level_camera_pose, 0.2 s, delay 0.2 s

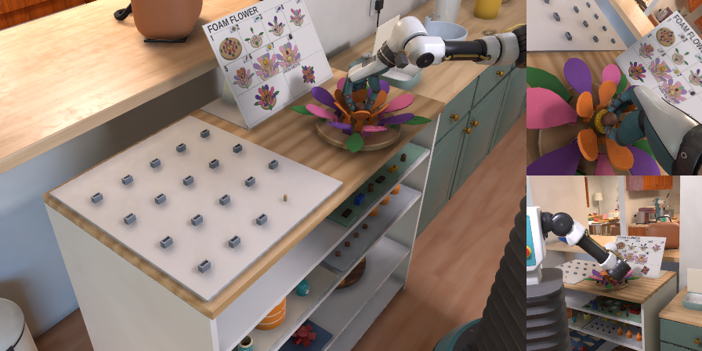R 246 700 1266, 0 100 0, -98 0 18, 23, tips 15 25 124, 24 65 126, 6 62 125, -10 43 56, -22 42 51. Base. Camera 774, -1 59 81, 100 2 0
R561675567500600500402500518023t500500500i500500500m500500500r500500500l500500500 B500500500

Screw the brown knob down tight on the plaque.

R561675566500600500402500519048t501488500i500512500m500515500r500499504l501498505
